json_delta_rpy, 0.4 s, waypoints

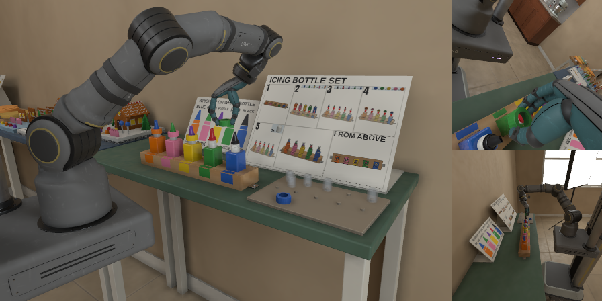R 442 -23 170, 0 -1 -100, -54 84 -1, 25, tips 13 20 104, 20 58 106, 5 59 105. Base. Camera -98 -661 329, 62 74 -28, 76 -65 -4

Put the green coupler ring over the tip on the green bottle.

{"arm": {"position": {"x": -1.4, "y": 56.4, "z": -9.4}, "rotation": {"roll": 0.6, "pitch": 0.0, "yaw": 12.1}, "grip": 0.14, "thumb": {"thumb_x": 1.1, "thumb_y": 15.9, "thumb_z": -4.1}, "index": {"index_x": -1.3, "index_y": -8.4, "index_z": -2.2}, "middle": {"middle_x": -0.1, "middle_y": -8.3, "middle_z": -2.8}}, "base": {"forward": 0.4, "left": -0.7, "turn_left": 0.0}}
